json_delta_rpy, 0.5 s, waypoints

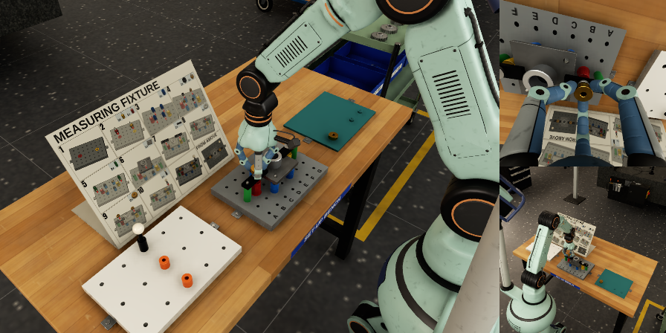R 432 44 947, 0 -1 -100, 32 95 0, 22, tips 0 -18 146, 18 10 146, -16 10 146. Base. Camera 4 610 1619, 45 -57 -69, -78 -63 1

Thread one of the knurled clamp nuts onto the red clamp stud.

{"arm": {"position": {"x": 0.5, "y": 0.4, "z": -1.0}, "rotation": {"roll": 0.3, "pitch": 0.2, "yaw": -66.2}, "grip": 0.05, "thumb": {"thumb_x": 0.0, "thumb_y": 13.5, "thumb_z": -6.1}, "index": {"index_x": -15.7, "index_y": -8.3, "index_z": -7.8}, "middle": {"middle_x": 15.4, "middle_y": -9.6, "middle_z": -8.8}}, "base": {"forward": 0.0, "left": 0.1, "turn_left": 0.0}}
